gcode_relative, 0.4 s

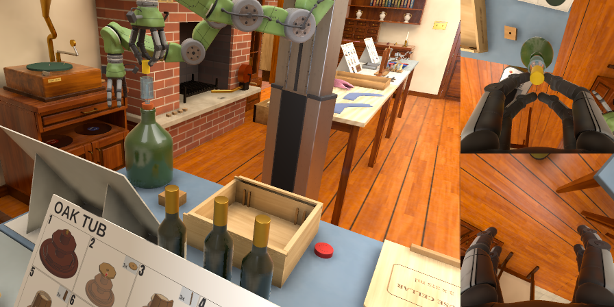R 527 -435 934, 0 1 -100, 56 83 1, 126, tips 18 -74 147, 18 74 147, -18 74 147, -18 -74 147. L 581 -51 1155, 0 0 -100, 46 -89 0, 17, tips 18 16 146, 18 -17 147, -18 -7 143, -18 9 143. Base. Camera 1094 922 1336, -61 -69 -40, -76 64 6

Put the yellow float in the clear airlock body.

T2 G91 G1 X-0.4 Y0.9 Z-24.3 A0.0 B0.0 C0.0 S2.0
T2 M100 (thumb) 0.0 -1.0 -0.7
T2 M100 (index) 0.0 3.4 -1.9
T2 M100 (middle) 0.0 1.5 -0.2
T2 M100 (ring) 0.0 -2.0 -0.2
